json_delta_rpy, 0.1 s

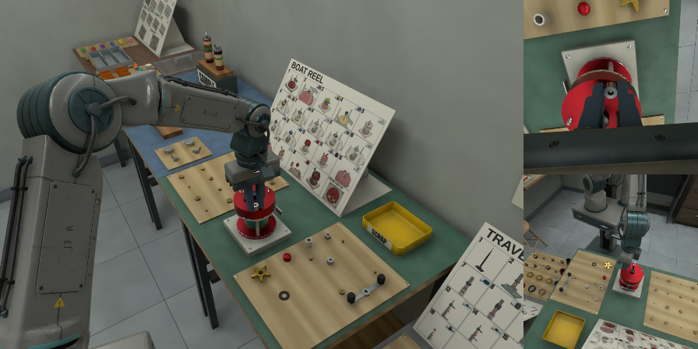R 445 407 123, -1 -1 -100, -99 -14 1, 14. Camera 266 -257 731, 23 76 -61, 94 -33 -5

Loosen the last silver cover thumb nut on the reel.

{"arm": {"rotation": {"roll": 0.2, "pitch": 0.1, "yaw": 11.4}, "grip": 0.00}}
